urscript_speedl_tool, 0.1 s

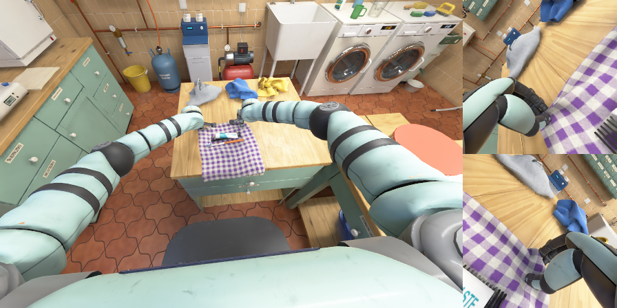R 51 590 555, -1 100 2, -15 -2 99, 21, tips 13 25 104, 18 58 105, 3 58 105. L -146 592 521, 0 100 3, 15 3 -99, 2, tips 14 -34 102, 17 -47 103, 3 -51 104. Base. Head -6 54. Camera 1422, 1 85 53, 100 -1 0

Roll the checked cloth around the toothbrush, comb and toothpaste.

speedl(in_tool([-0.001, -0.004, -0.003, 0.00, 0.00, 0.00]), a=5) # right
rq_move(255) # right
set_thumb([0.010, 0.099, -0.039]) # right
set_index([0.001, -0.068, -0.019]) # right
set_middle([0.000, -0.039, -0.010]) # right
speedl(in_tool([0.000, 0.000, 0.000, 0.00, 0.00, 0.00]), a=5) # left
rq_move(218) # left
set_thumb([-0.001, 0.035, 0.012]) # left
set_index([0.000, -0.018, 0.011]) # left
set_middle([0.000, -0.017, 0.011]) # left
set_base([0.000, 0.000, 0.00])
set_head([0.00, 0.00])
